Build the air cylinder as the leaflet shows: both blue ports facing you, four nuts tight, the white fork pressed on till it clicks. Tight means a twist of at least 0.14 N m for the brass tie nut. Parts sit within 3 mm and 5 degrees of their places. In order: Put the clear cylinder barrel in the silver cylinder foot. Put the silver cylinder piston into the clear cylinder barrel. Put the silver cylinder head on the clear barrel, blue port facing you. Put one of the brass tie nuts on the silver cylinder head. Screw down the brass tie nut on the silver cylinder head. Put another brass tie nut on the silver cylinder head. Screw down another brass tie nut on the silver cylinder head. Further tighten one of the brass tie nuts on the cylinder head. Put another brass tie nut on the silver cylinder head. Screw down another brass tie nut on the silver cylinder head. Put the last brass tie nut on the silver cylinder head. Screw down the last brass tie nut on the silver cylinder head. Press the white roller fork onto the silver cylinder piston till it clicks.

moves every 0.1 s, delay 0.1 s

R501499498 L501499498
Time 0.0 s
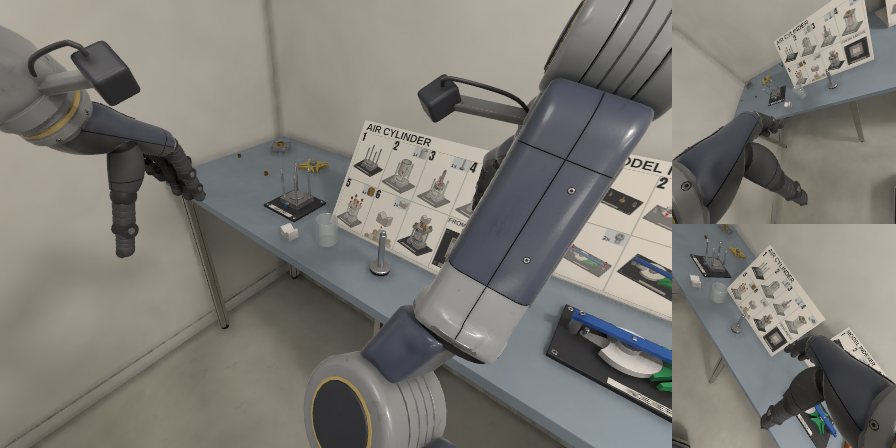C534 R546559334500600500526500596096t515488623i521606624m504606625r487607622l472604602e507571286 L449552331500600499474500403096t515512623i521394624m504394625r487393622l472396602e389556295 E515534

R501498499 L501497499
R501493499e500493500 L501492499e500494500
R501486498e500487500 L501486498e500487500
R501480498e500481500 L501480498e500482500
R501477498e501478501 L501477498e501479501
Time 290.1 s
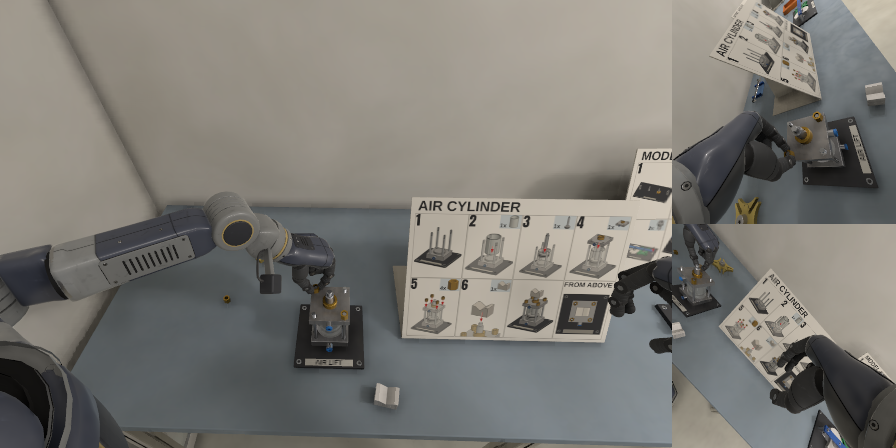C545 R593595300500600500475500597034t515522625i523571625m506571625r490541566l479539560e621591218 L489635343500600500407500463000t517464624i516443625m506455563r490457556l478458551e394580301 E515545

L500499499500502500500
hold
L500499499500502500500t492465482i507536479
hold
hold
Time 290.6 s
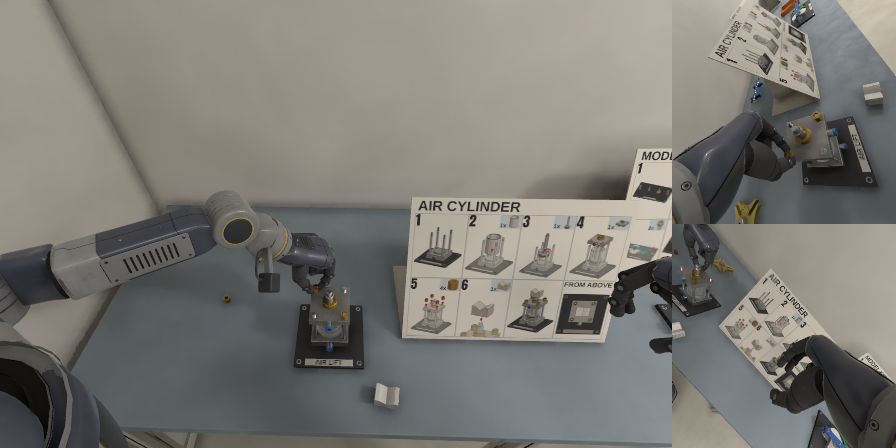C545 R593595300500600500475500597034t515522625i523571625m506571625r490541566l479539560e621591218 L489635343500600500406500465001t517464624i516443625m506455563r490457556l478458551e394580301 E515545

hold
L500499499500502500500
hold
hold
L500499499500502500500
hold
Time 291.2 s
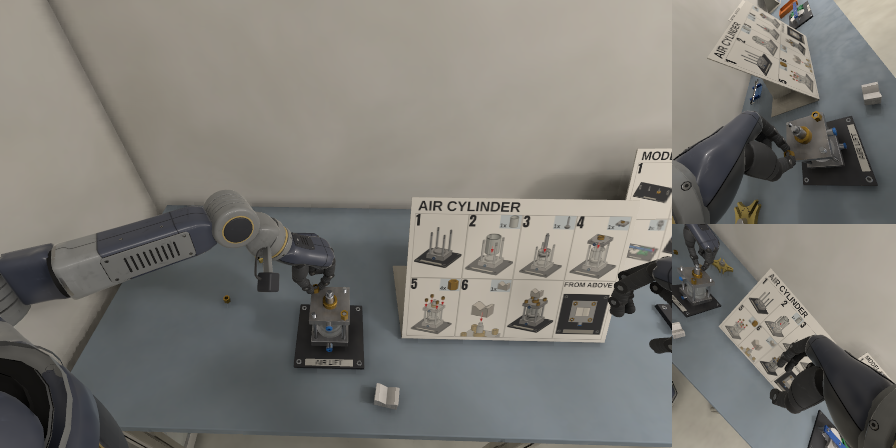C545 R593595300500600500475500597034t515522625i523571625m506571625r490541566l479539560e621591218 L489635343500600500406500466001t517464624i516442625m506455563r490457556l478458551e394580301 E515545

L500499499500502500500
hold
hold
hold
L500499499500502500500
hold
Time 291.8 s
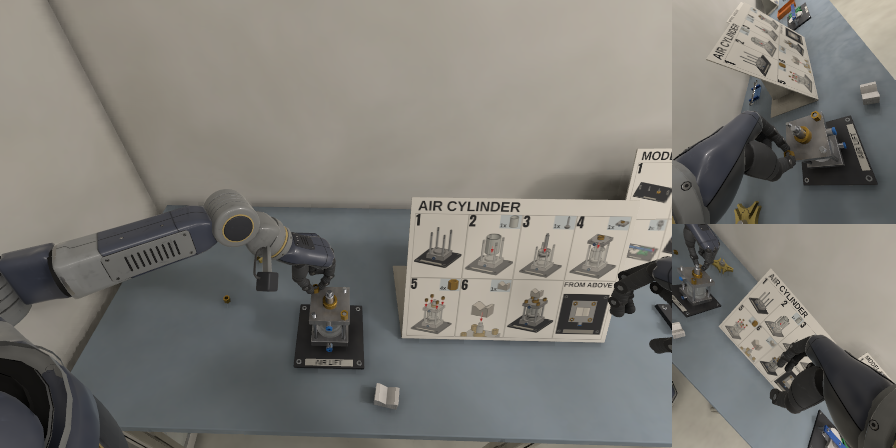C545 R593595300500600500475500597034t515522625i523571625m506571625r490541566l479539560e621591218 L489635343500600500405500467001t517464624i516442625m506455563r490457556l478458551e394580301 E515545

hold
hold
hold
Lt509465482i505526484
L501498507501501499500t510467483i501505497l500500499
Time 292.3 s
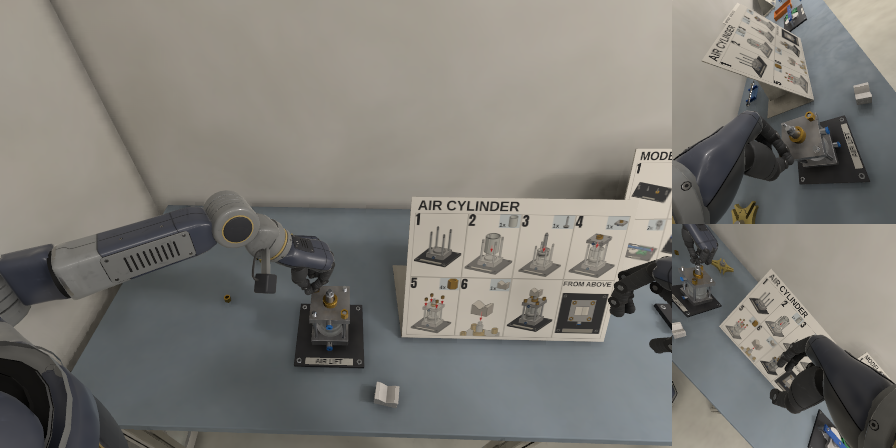C545 R594594301500600500475500597034t515522625i523571625m506571625r490541566l479539560e621591220 L489636342500600499405499469000t509459622i521470612m506455563r490457556l478458551e395581302 E515545

Lt509470485i500501501
Lt508472485
Li500501499
Li500501499
L506496506t508472485
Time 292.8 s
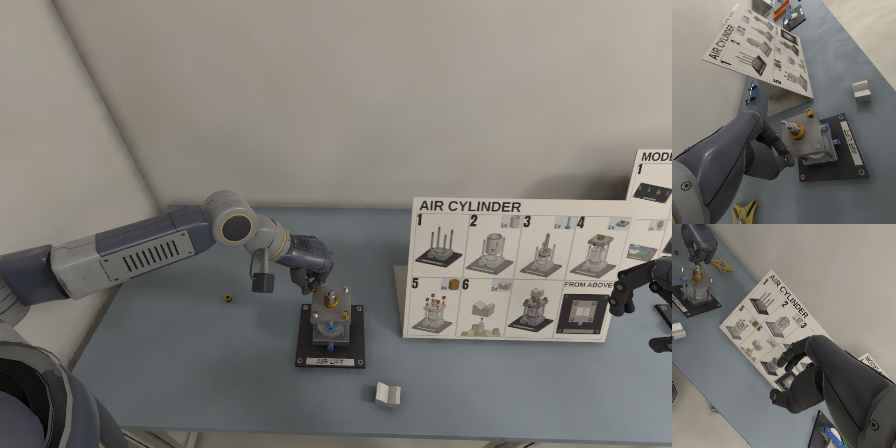C545 R594594301500600500475500597034t515522625i523571625m506571625r490541566l479539560e622591219 L488636342499600499405499470000t511456622i521470612m506455563r490457556l478458551e395581301 E515545

L506492506
L507487505
L505489499t509479489i501504498
L501490498t509484491i501506496
hold
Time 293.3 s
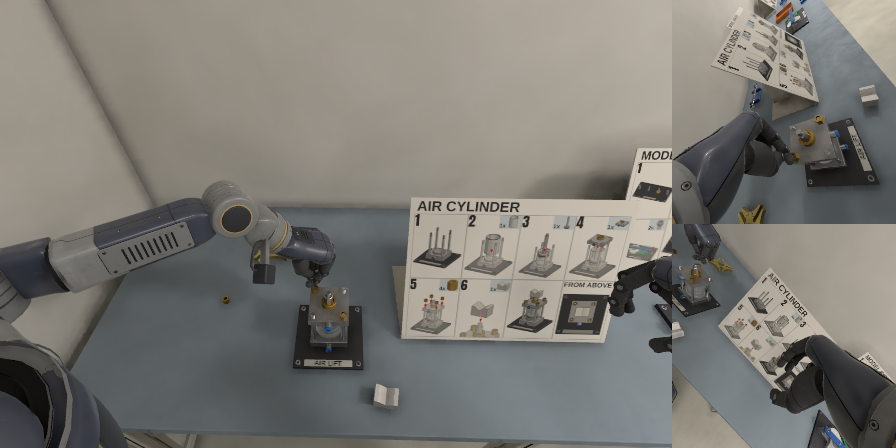C545 R593595300500600499475501597034t515522625i523571625m506571625r490541566l479539560e620590218 L489632342500600500405500470000t509445617i520467615m506455562r490457556l478458551e394579301 E515545

Lt505513507i496482510m500502512r500503510l501503509
Lt505515508
Lr500502509
Lt506508504
Lt507504502i499492504l500499500
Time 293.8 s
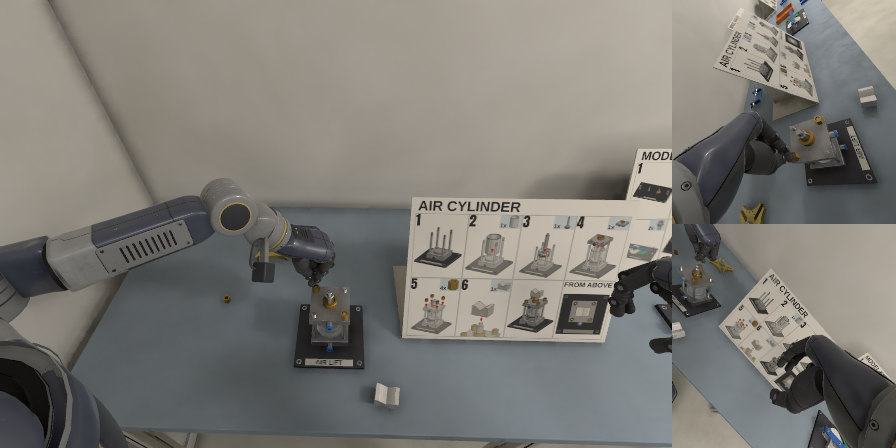C545 R593595300500600500475500597034t515522625i523571625m506571625r490541566l479539560e621591218 L489631343500600500405500470000t508450621i519462620m506457574r490460566l479462559e394579302 E515545

Lt506505502i498491504
Lt506512503i497484505
Lt506519503i496477505
Lt506521504l500500501
Li497477505
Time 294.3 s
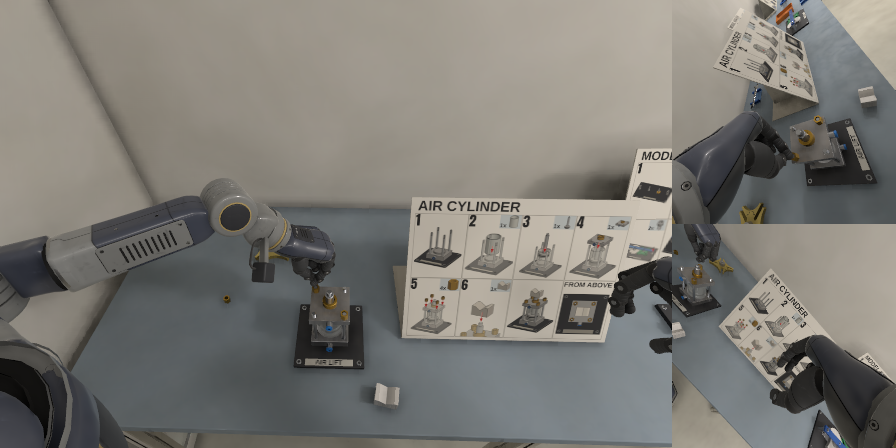C545 R593595300500600500475500597034t515522625i523571625m506571625r490541566l479539560e621591218 L489631342500600500405500470000t511463623i516445624m506457574r490460566l479461559e394579302 E515545

Lt504509501
hold
Lt501501500
hold
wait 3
L500487498501498500500
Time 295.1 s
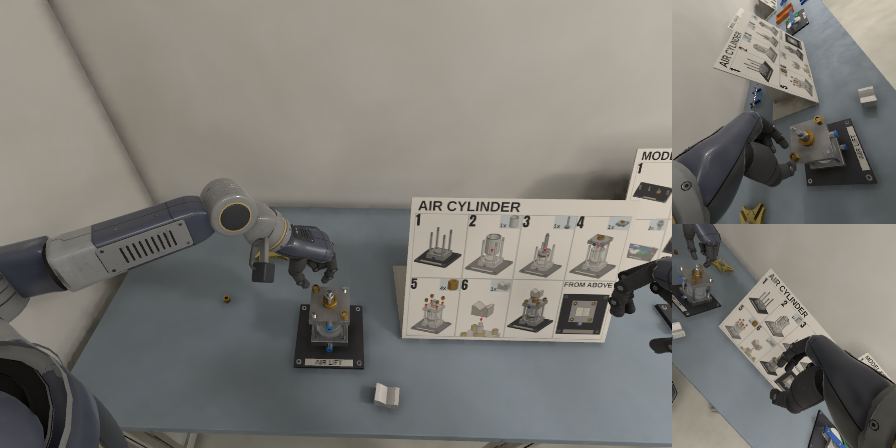C545 R593595300500600500475500597034t515522625i523571625m506571625r490541566l479539560e621591218 L489631342500600500405500470012t515472624i516435626m506456575r490460566l478461560e394579302 E515545

L501475497501496500500e498483503
L502473496500491500500
L504478495500485500500
L506484493500483500500
L507488491500483500500
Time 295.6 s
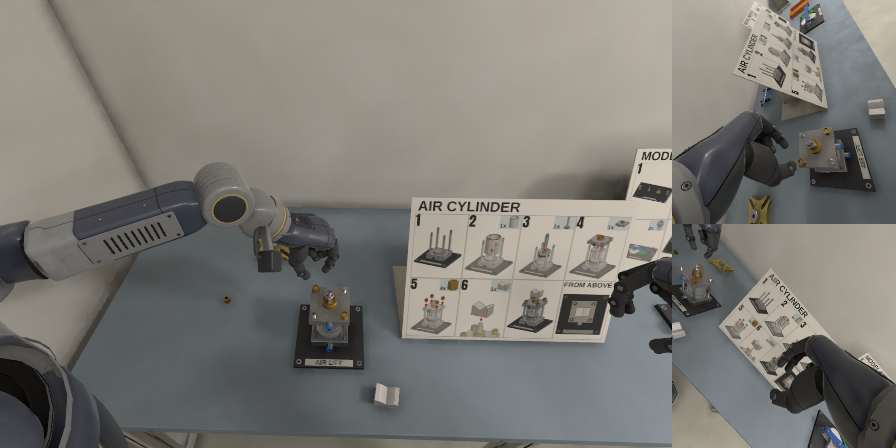C545 R593595300500600500475500597034t515522625i523571625m506571625r490541566l479539560e621591218 L490621341500600500410500457012t515472624i516435626m506456575r490460566l478461560e393571303 E515545

L509492489500483500500
L511496487500483500500e510492513
L513499485500483500500
L513500485500483500500
L512501486500483500500
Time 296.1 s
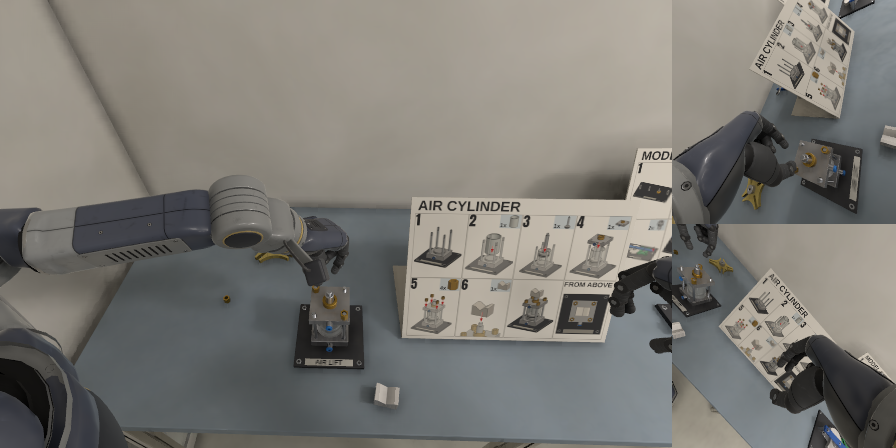C545 R593594300500600500475500597034t515522625i523571625m506571625r490541566l479539560e621590218 L496617335500600500430500428012t515472624i516435626m506456575r490460566l478461560e400567311 E515545

L511503487500483500500
L509507489500482500500
L507512491500482500500e525509517
L505518493500484499500e523509513
L503522494500485499500e521515509
